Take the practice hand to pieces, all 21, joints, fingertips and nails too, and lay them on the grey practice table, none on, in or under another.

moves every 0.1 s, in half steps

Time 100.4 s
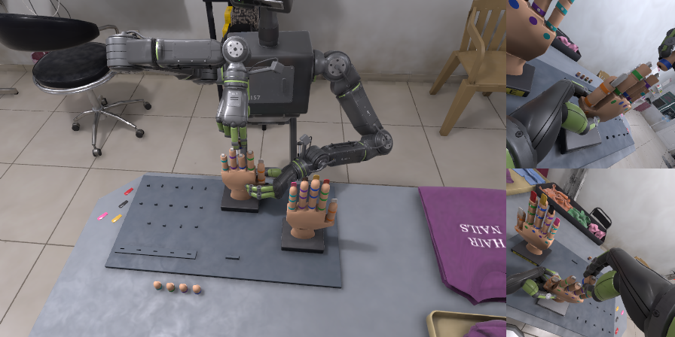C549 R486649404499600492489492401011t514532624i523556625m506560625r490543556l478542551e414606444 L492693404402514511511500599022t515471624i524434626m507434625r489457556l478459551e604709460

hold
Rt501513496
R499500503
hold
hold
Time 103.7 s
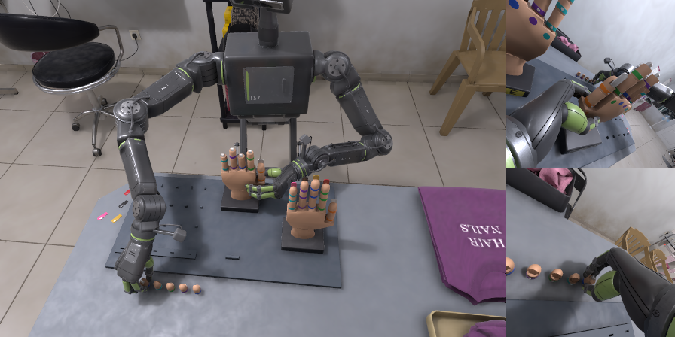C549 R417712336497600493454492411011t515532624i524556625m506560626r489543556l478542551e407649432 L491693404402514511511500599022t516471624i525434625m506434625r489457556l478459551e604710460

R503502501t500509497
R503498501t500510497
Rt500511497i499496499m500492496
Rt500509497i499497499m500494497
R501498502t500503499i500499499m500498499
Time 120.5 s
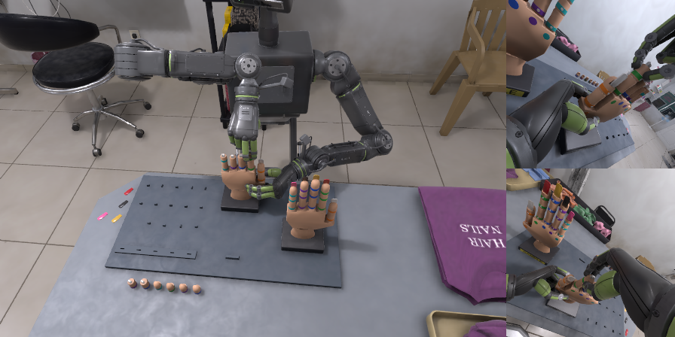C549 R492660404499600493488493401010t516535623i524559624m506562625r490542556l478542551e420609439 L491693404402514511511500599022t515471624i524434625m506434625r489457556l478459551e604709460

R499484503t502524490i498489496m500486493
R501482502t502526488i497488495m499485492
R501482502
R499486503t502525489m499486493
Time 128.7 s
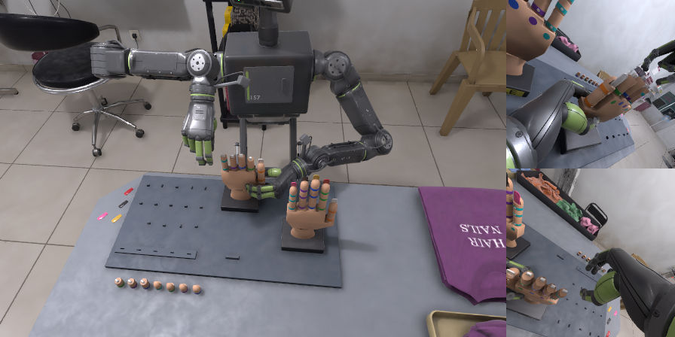C549 R467654399499600491488491401039t514520625i524573625m506574625r490540566l479539560e397616453 L491693404402514511511500599022t515471624i524434625m506434625r489457556l478459551e604709459

R557510554
R539510538
R519506520
hold
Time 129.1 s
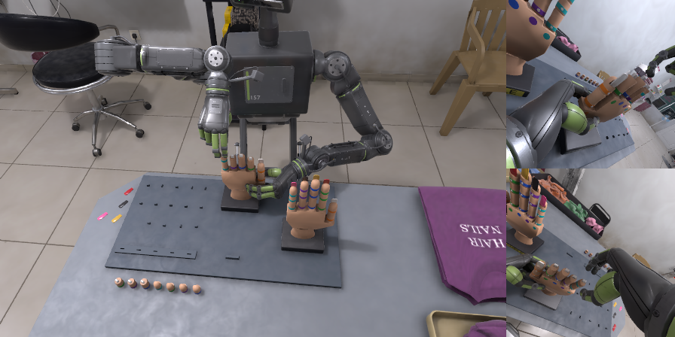C549 R474656406499600492488492401039t514520625i524573625m506574625r490540566l479539560e402612450 L491693404402514511511500599022t515471624i524434625m506434625r489457556l478459551e604709459

hold
hold
R500516500t501513500i500489500m500489500
R502534499
R501536502t500513500i499488500m500488500
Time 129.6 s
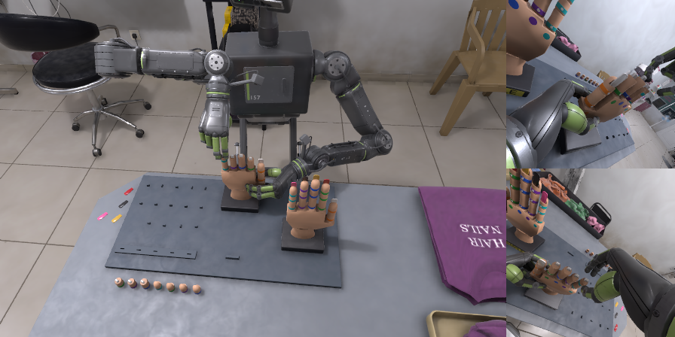C549 R474659406499600492488492401021t515529625i524565625m507565625r490540566l479539560e402614449 L491693404402514511511500599022t515471624i524434625m506434625r489457556l478459551e604709459

R501526502t500504499i499498500m500499500
R501512502t501511496i499495498m500495498r500500498l500500498
Ri499496498r500500497
Rt501510497i500495499m499493498r500500497l500500497
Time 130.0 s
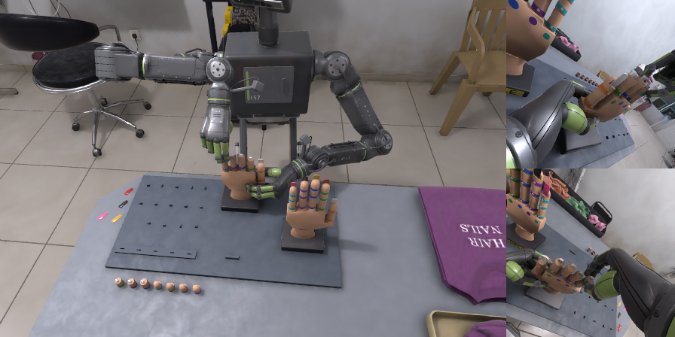C549 R474663406499600492488492401010t516536623i523559624m507563625r490540564l479539558e402615448 L491693404402514511511500599022t515471624i524434625m506434625r489457556l478459551e604709459

Rt500510497i500496499m499492497r500500497
Rt501511497i499496499m499491497r500500497l500500498
Rt501512496i499496499l500501498
Rt501514495i499495498m500490496r500501498l501501498
hold
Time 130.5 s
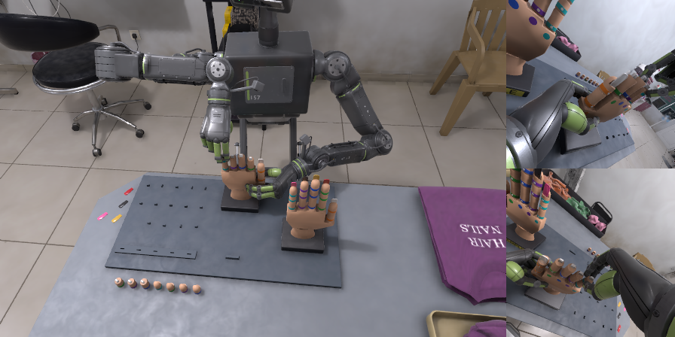C549 R474663406499600492488492401009t515536623i523558624m506562625r490541560l479540554e402615448 L491693404402514511511500599022t515471624i524434625m506434625r489457556l478459551e604709459

Rt501516494i499494498m500489495r500501498l500501498
hold
Rt501518493i499493498m499488495r500501498l500500498
hold
Rt501519493r499501498l500501498
hold
R499496503
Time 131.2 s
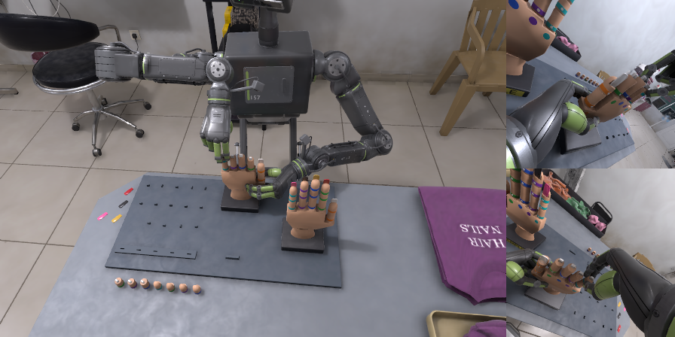C549 R474663406499600492488492401008t515537623i523557624m506562625r490542557l478542551e402615448 L491693404402514511511500599022t515471624i524434625m506434625r489457556l478459551e604709459

R499492503
R501488502
R501484502t502520492i498492497m500485493r500501499 Lt499472489
R501482502t502522490m499484492
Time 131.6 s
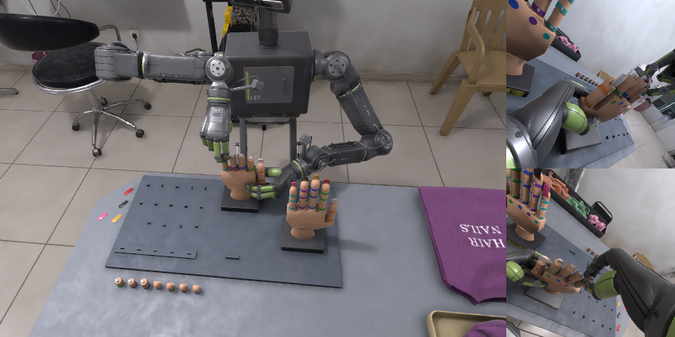C549 R474662406499600493488493401007t516537623i523556624m507562626r490543556l478542551e402615448 L491693404402514511511500599022t515471624i524434625m506434625r489457556l478459551e604709460

R501480502t502524489i498491496m499483491
R501478502
R499480503t501520492i499492497m500484493
R501472502t500516494i499495498m500486494
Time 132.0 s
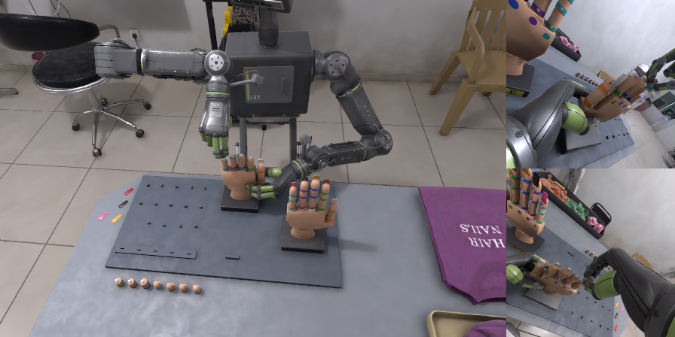C549 R474657406499600492488492401006t516537623i523556624m505562625r490543556l478542551e402614449 L491693404402514511511500599022t515471624i524434625m506434625r489457556l478459551e604709459

R501466502
R501476502t500515495m501487494
Rt499515495i499496499
hold
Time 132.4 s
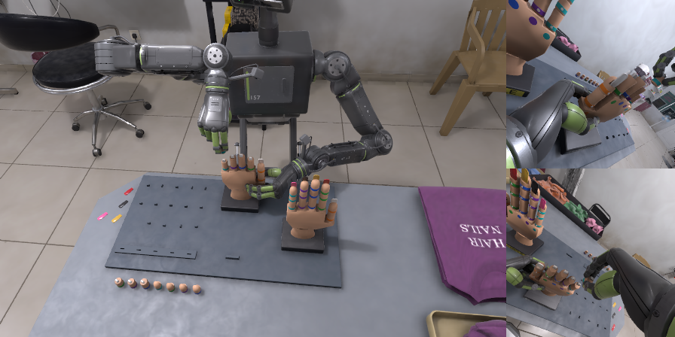C549 R474654406499600492488492401007t515536624i523555624m507562625r490543556l478542551e403612450 L491693404402514511511500599022t515471624i524434625m506434625r489457556l478459551e604709459

Rm499488495
R498498501t500514495i500497499
R485498491500502500500i500498499m499489495
R469496476502504499500t499512496
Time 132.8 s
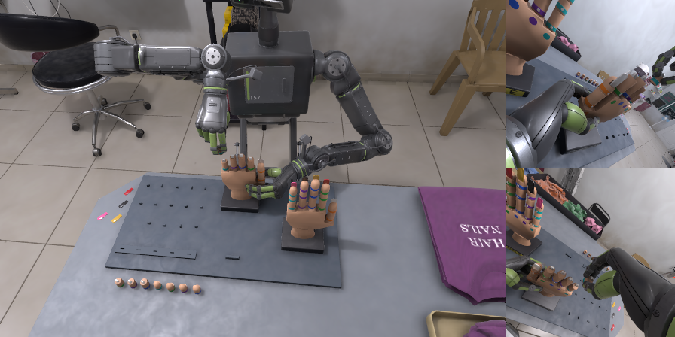C549 R472654404499600493488493401007t515536624i524555624m506562625r490543556l478542551e402613450 L491693404402514511511500599022t515471624i524434625m506434625r489457556l478459551e604709459

R446492458504508498500e475516517
R429490443504510500500e470518521
R421494435504512500500
R418502432504514498500t499515495i499497499m500488495
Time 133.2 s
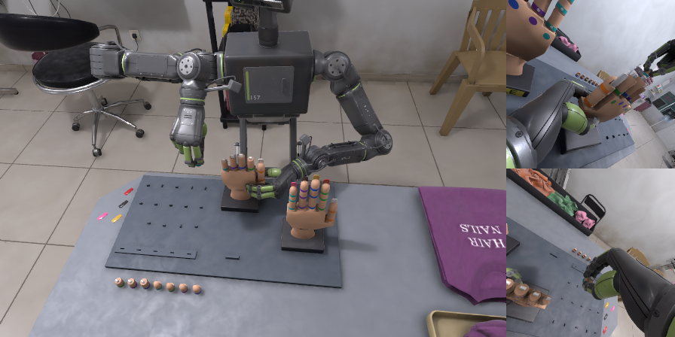C549 R456653392499600497480496402007t515536624i523555624m505562625r490543556l478542551e396617454 L491693404402514511511500599022t515471624i524434625m506434625r489457556l478459551e604709459

R418512432502514499500t500517494i499495499m500487494
R419520434500514500500t500519492i499494498m500486493
R422532437498514501500t500519493
R423540439498516501500t499518493i499496498
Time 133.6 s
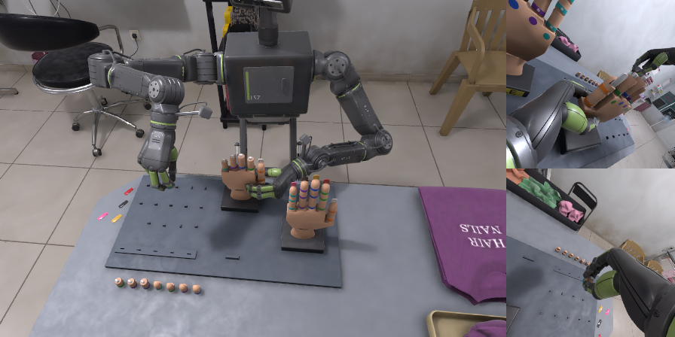C549 R439659377500600498469497405006t515537624i524554624m506562625r490543556l478542551e393623454 L491693404402514511511500599022t515471624i524434625m506434625r489457556l478459551e604709460

R426548442496516502500t499517494m500486494
R429552443496514502500
R431554442496514502500e498524490
R431554442496516502500e505518485
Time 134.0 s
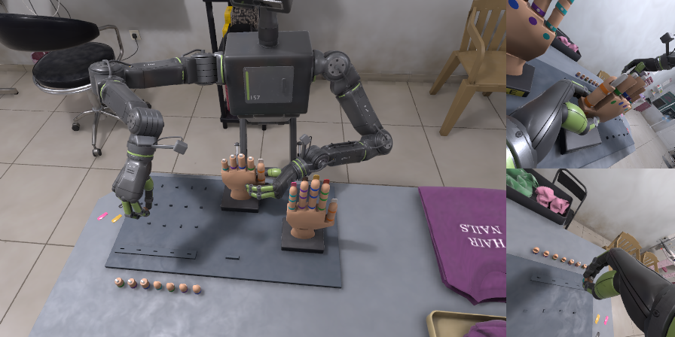C549 R423670364498600497459496409007t515536624i524555624m507562625r490543556l478542551e391629452 L491693404402514511511500599022t515471624i524434625m506434625r489457556l478459551e604709460

R431554442496516502500t499516494i499497499m499487494
R431554442496514502500
R430554440496514502500
R432554440496514502500t500515494
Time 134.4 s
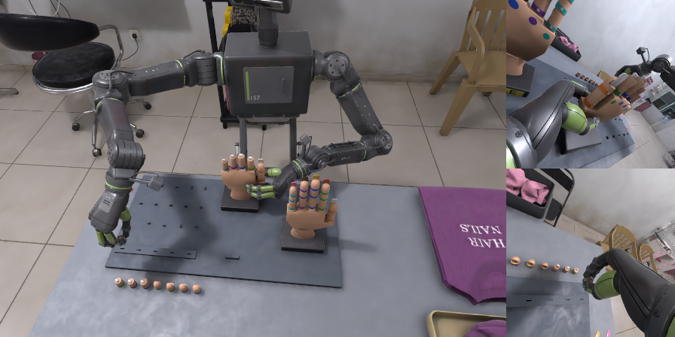C549 R407683352497600496449495414007t515536624i524555624m507562625r490543556l478542551e393634448 L491693404402514511511500599022t515471624i524434625m506434625r489457556l478459551e604710460

R432556441496516502500
R436558444496514502500
R445570451496512502500t500517494
R459582463496510502500t500518493i499496498m499486493 Lt500472489
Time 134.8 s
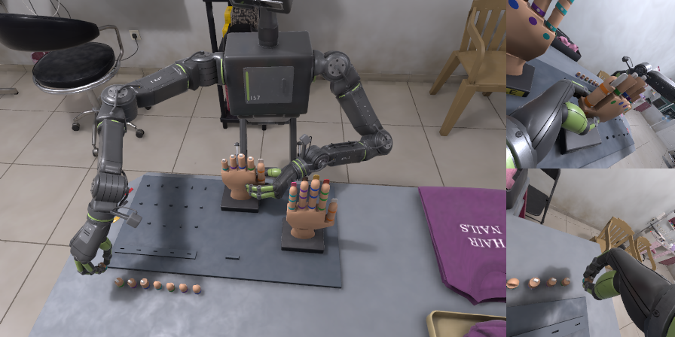C549 R393697341496600495441494420007t515536624i523555624m507562625r490543556l478542551e399642440 L491693404402514511511500599022t515471624i524434625m506434625r489457556l478459551e604710460

R480582478t500519493i498495498m499485493
R497570493
R504550500t501520492
R503532501t500514495i500498499m498488494
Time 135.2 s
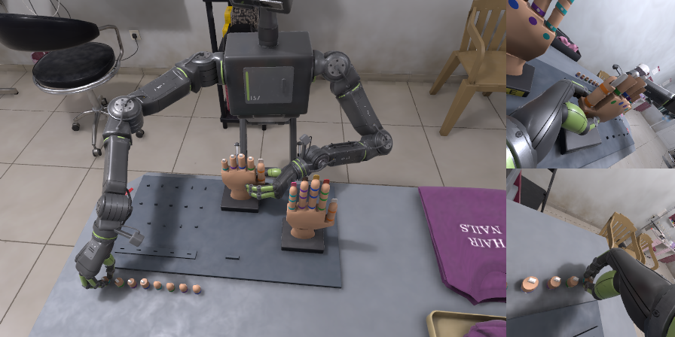C549 R391711339495600494440493420007t515536624i523555624m507562625r490543556l478542551e402649436 L491693404402514511511500599022t515471624i524434625m506434625r489457556l478459551e604710460

R503514501t500513496
hold
Rt501517494i499497499m500486494
Rt501520492i499495498m500485493
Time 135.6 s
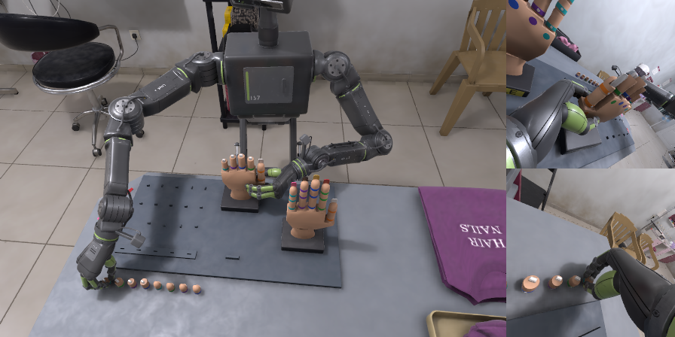C549 R391712339495600494440492420007t515536624i523555624m506561625r490543556l478542551e402650436 L491693404402514511511500599022t515471624i524434625m506434625r489457556l478459551e604710460

Rt501516495i499496499m500488495
R503502501t500505498i500499499m500496498
Rt500498500i500501500m499501500
Rt500496500i500503500m499503500
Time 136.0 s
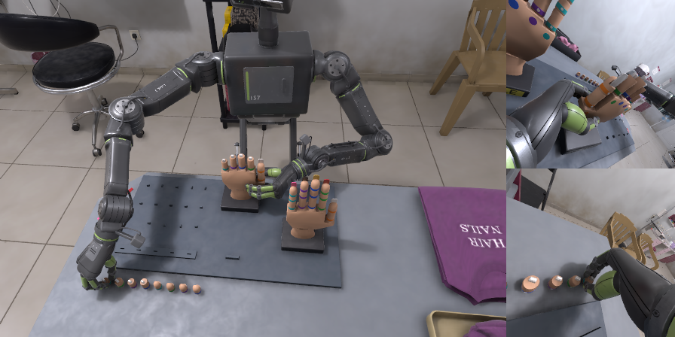C549 R391712339495600494440492420010t515535624i524555623m505563625r490543556l478542551e403650436 L491693404402514511511500599022t515471624i524434625m506434625r489457556l478459551e604710460

Rt500495500i500505500m500505500
Rt500484500i502518501m500514500r500498504l500498504
R501494502t500487500i500516501m501510500r500499504l500499503
R501482502i500511501r500498507l501498505
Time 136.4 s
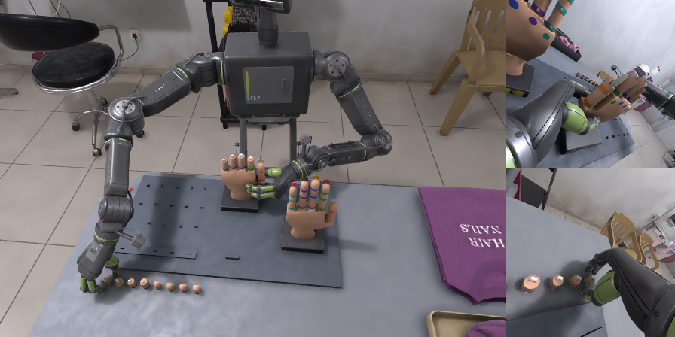C549 R391713339495600494440492420038t515521624i524572625m506575625r490541560l478541554e403650436 L491693404402514511511500599022t515471624i524434625m506434625r489457556l478459551e604710460

R503464503t500497500m501500500l500500503
R508440508i500501501r500500503l500500503
R517422515498498501500r500500502l500500502
R540420529500492500500i500501500r500500502
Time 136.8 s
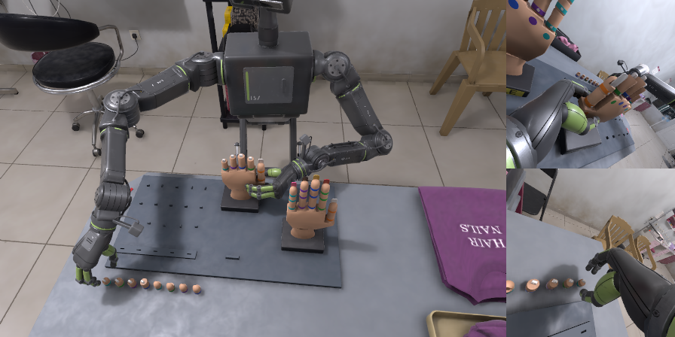C549 R394700341495600493441492420040t515519624i524574626m506574625r490541564l478540558e400645438 L491693404402514511511500599022t515471624i524434625m506434625r489457556l478459551e604710460

R562426546500486500500
R575432556500484500500r500500501l501500501e470458538
R581438560500484500500r500500501
R584442561502482499500
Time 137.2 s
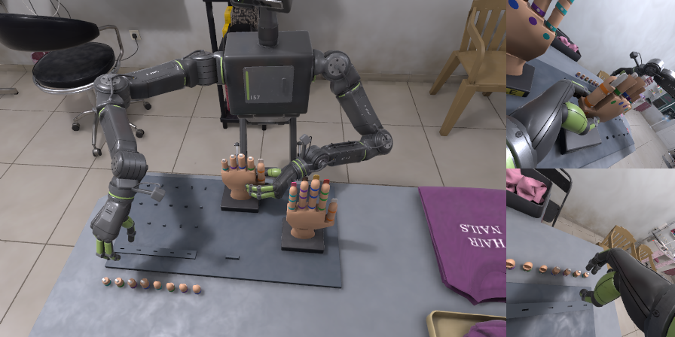C549 R410686352496600492451491413040t515519624i524575625m506574625r490540566l479540559e394637446 L491693404402514511511500599022t515471624i524434625m506434625r489457556l478459551e604709460

R584444561502482499500l500499501
R583442559502482499500
R583442559502482499500
R583442559502482499500
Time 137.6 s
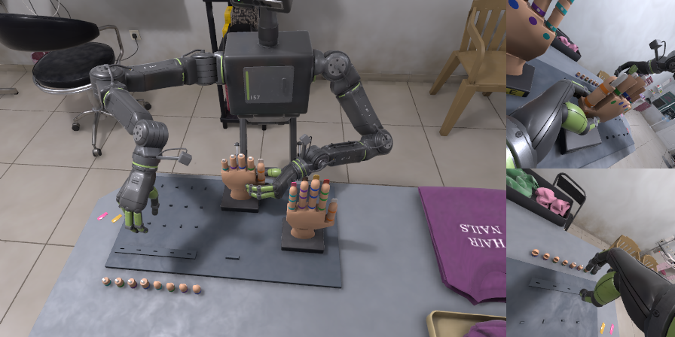C549 R427674364497600492463491408040t515519624i524575625m506574625r490540566l478539560e391632451 L491693404402514511511500599022t515471624i524434625m506434625r489457556l478459551e604709460

R584444561502482499500
R585442560502482499500
R585442558502482499500e515462500
R585444558502484499500
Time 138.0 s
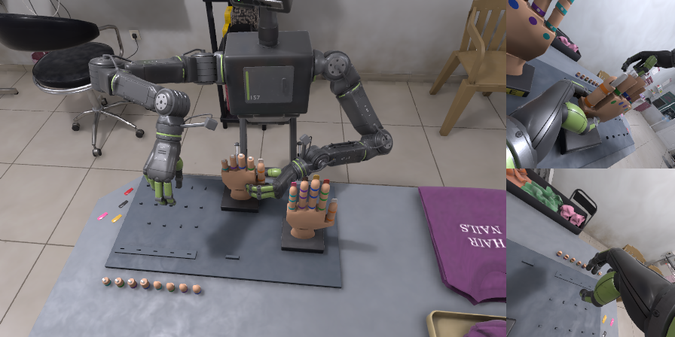C549 R445662376498600492475491404040t515519624i524575625m506574625r490540566l478539560e393626452 L491693404402514511511500599022t515471624i524434625m506434625r489457556l478459551e604709460

R585446560503484501500
R586452562501484502500
R589462563500486500500
R590476565502490499500
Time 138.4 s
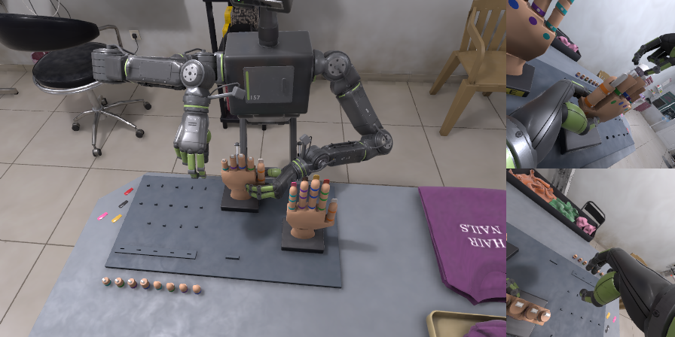C549 R464653389499600492485491401040t515519624i524575625m506574625r490540566l478539560e399618450 L491693404402514511511500599022t515471624i524434625m506434625r489457556l478459551e604709460

R592488566502492499500e546460481
R590502565500494500500
R581512560
R565514547 Lt501472489i497519493
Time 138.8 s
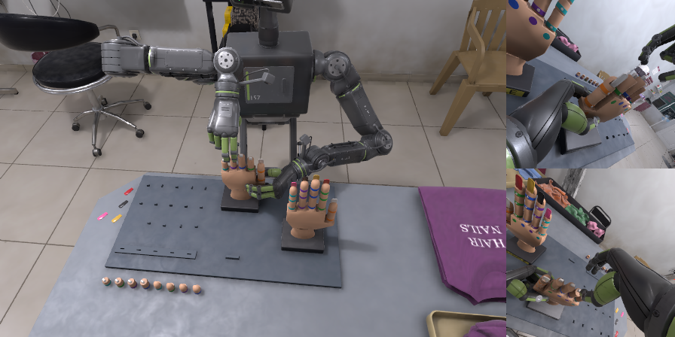C549 R482654402499600492489492401040t515519624i524575625m506574625r490540566l478539560e409610445 L491693404402514511511500599022t515471624i524434625m506434625r489457556l478459551e604710459

R543510532
R522504517
hold
hold
hold
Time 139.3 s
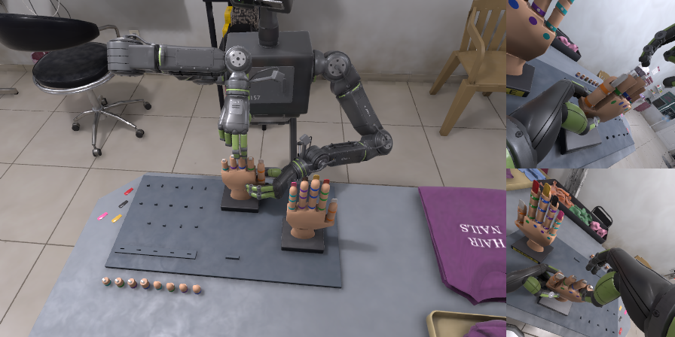C549 R487655404499600492489492401040t515519624i524575625m506574625r490540566l478539560e414608443 L491693404402514511511500599022t515471624i524434625m506434625r489457556l478459551e604709459

hold
R499530503t500505500i500495500m500494500
R497558503t500511500i500489500m500488500
R499558503t500511500i500489500m500488500
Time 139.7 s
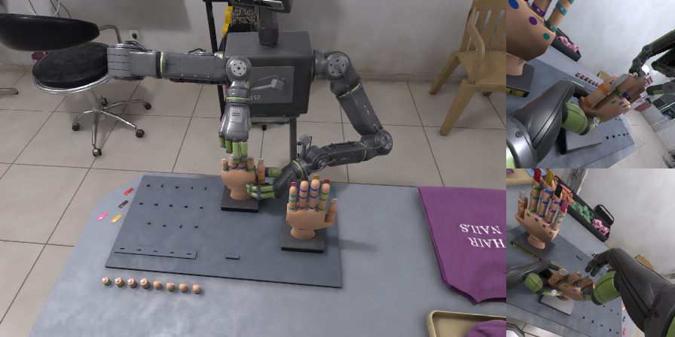C549 R486663404499600492489492401025t515526624i524567625m507566625r490540566l478539560e414611441 L491693404402514511511500599022t515471624i524434625m506434625r489457556l478459551e604710459

R499540503t500510500i500488500m500490500
R501520502t500508500i500495500
Rt500502500i500496500m500500499
Rt500503499i499498499m500496498
Rt502515494i498492497m499490495r500500497l501500498
Rt503525489i497487495m499484493
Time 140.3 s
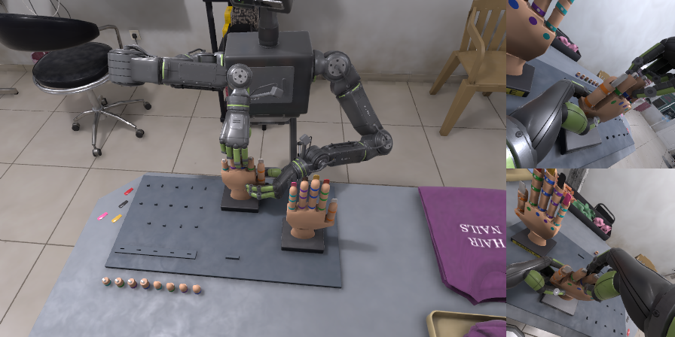C549 R486667404499600492488492401012t515533624i524559625m507562625r490540565l479539559e414613439 L491693404402514511511500599022t515471624i524434625m506434625r489457556l478459551e604709459

Rr500500497l501501497
R499498503t502518493i499492497m499488495r500500497
Rl501500498e498494505
Rr500500497l500500498
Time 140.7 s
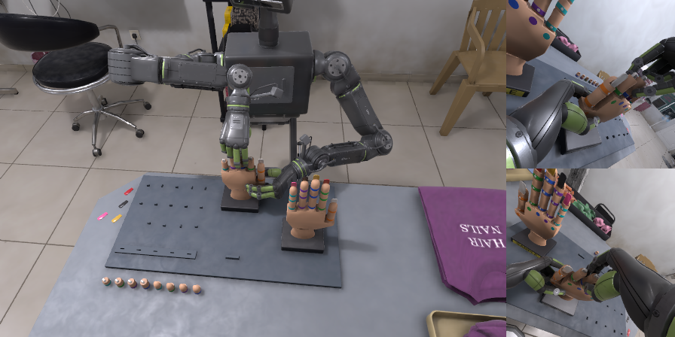C549 R486667404499600492489492401010t516534623i524557625m506561625r490540561l479540556e414613440 L491693404402514511511500599022t515471624i524434625m506434625r489457556l478459551e604710459

Rt501518493l500500498
Rr500501497l500500498
hold
Rr500501497l500501498
hold
R499494503
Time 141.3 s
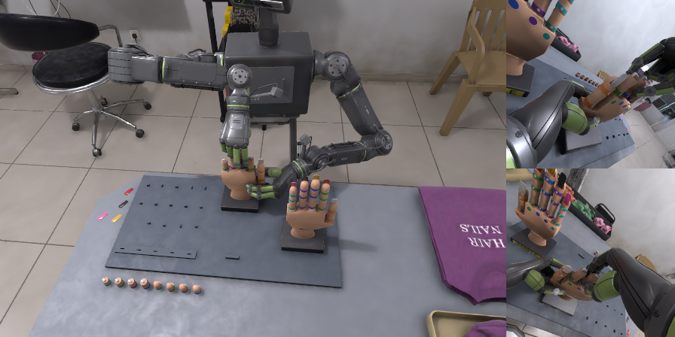C549 R486667404499600492489492401010t515534623i524557625m506561625r490541557l478541552e414612440 L491693404402514511511500599022t515471624i524434625m506434625r489457556l478459551e604710459

R499490503r500501499l500501499
R499486503t501519493i498491497m500487495
R501484502t501522491i498490496m500485494r499501499
R502480504t501525489i497489495m499484492r499501499
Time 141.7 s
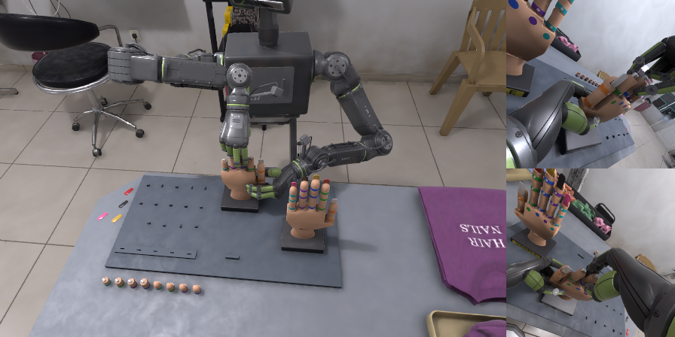C549 R486666404499600493489492401010t515534623i524557625m507561626r490542556l478542551e414612440 L491693404402514511511500599022t515472624i524435625m506435625r489457556l478459551e604710459

R502480504m499484492
R502480504t501523490i498490496m499485492
R499486503t501520492i499492497m500487494
R498476501t500516495i499494498m500489495
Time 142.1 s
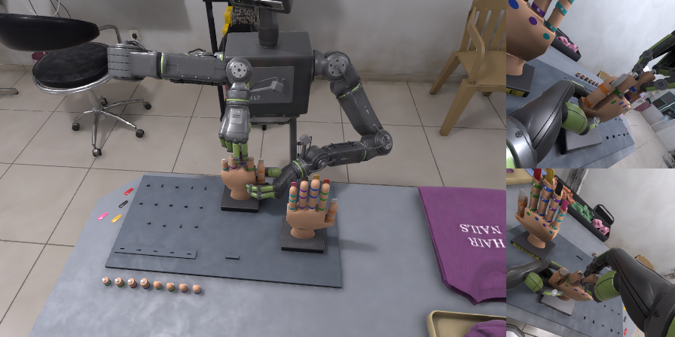C549 R486662404499600492488492401010t515534623i524557624m506561626r490543556l478542551e414611441 L491693404402514511511500599022t515471624i524435625m506434625r489457556l478459551e604710459

R501462502
R501456502
R499458503t501516494i499495498
R499474503
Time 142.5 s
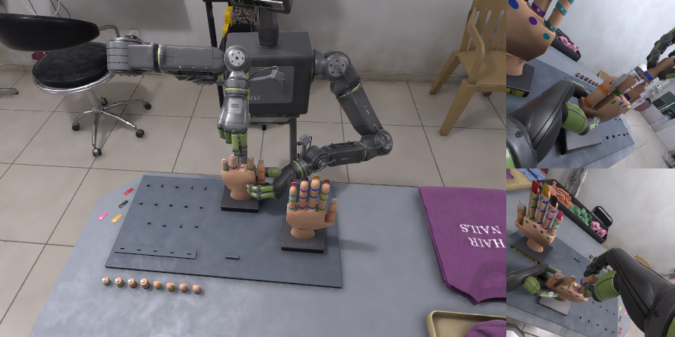C549 R486654404499600492489492401011t515533624i523557624m507561626r490543556l478542551e414608443 L491693404402514511511500599022t515471624i524435625m506434625r489457556l478459551e604710459

hold
hold
R483496490500502500500t501519493i499494498
R463494479502504499500
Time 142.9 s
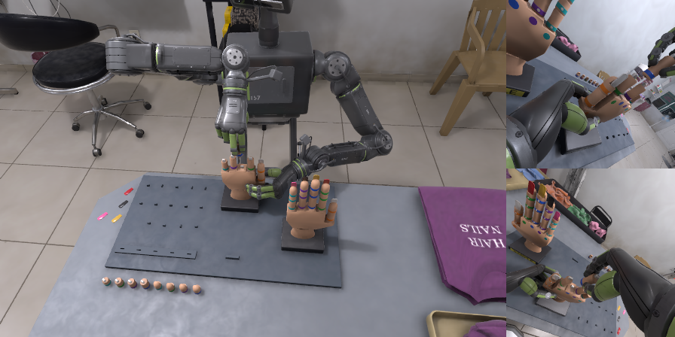C549 R484653403499600492488492401011t515534623i524557624m507561626r490543556l478542551e413608444 L491693404402514511511500599022t515471624i524435625m506434625r489457556l478459551e604710459

R439494462504506498500
R422492452504508498500m499488494
R411492446504510498500e451524527
R407492443502512499500t501521492i498492497m499486493
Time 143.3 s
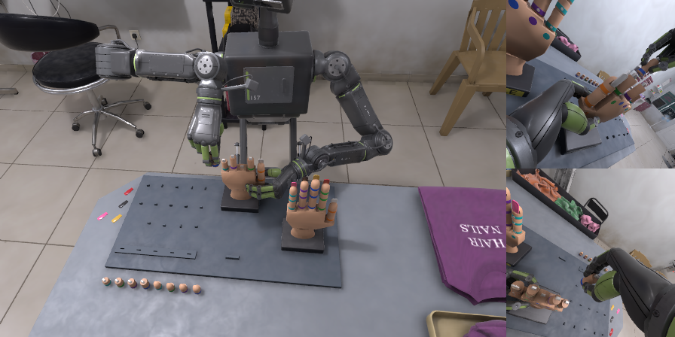C549 R467652392500600496481496402010t515534623i524557624m506561625r490543556l478542551e403614448 L491693404402514511511500599022t515472624i524435625m506435625r489457556l478459551e604709459

R407496443503512501500t501524490i498491497m499485493
R405504444503512501500t502527488i498490496m499483492
R407512443500514500500 Lt499472489
R410522444500514500500t502526489
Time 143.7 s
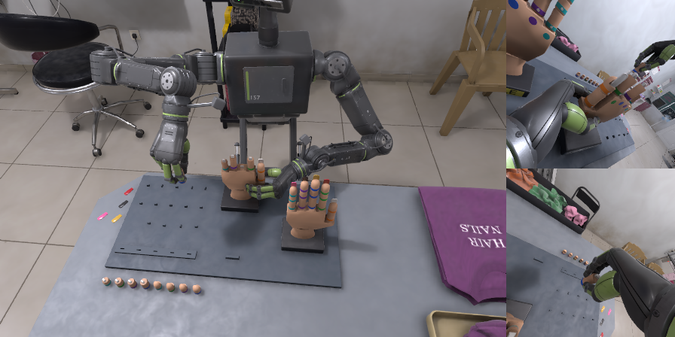C549 R446655380499600497472497404009t515535623i524556624m505561625r490543556l478542551e396620452 L491693404402514511511500599022t515471624i524435625m506434625r489457556l478459551e604709460

R412532445498514501500
R414538449498516501500t501524490m500484492
R417546450496516502500t501523491i498492497
R418550449496516502500e491524499
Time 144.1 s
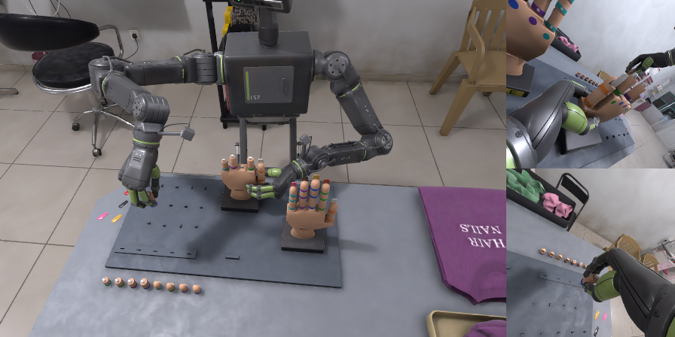C549 R427664368499600497461497408009t515534623i524556624m505561625r490543556l478542551e392627453 L491693404402514511511500599022t515472624i524435625m506435625r489457556l478459551e604709460

R420550449496516502500t501521491i498493497m500485493e496520495
R420550449496516502500t501521492
R418550449496516502500
R418550449496516502500
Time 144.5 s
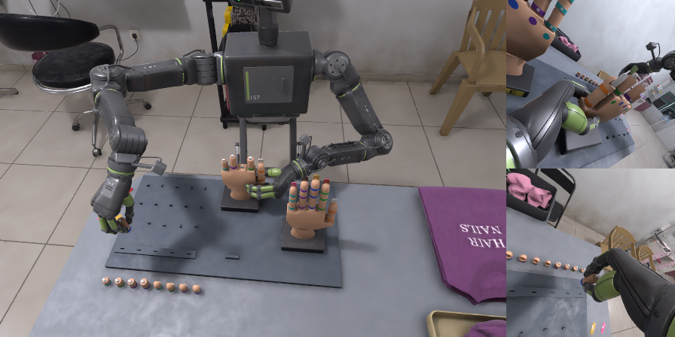C549 R409675357497600496450495413010t515534623i523556624m506561625r490543556l478542551e392632451 L491693404402514511511500599022t515472624i524435625m506435625r489457556l478459551e604709460

R421550450496516502500
R423552450496516502500
R422552448496516502500
R425554449496516502500
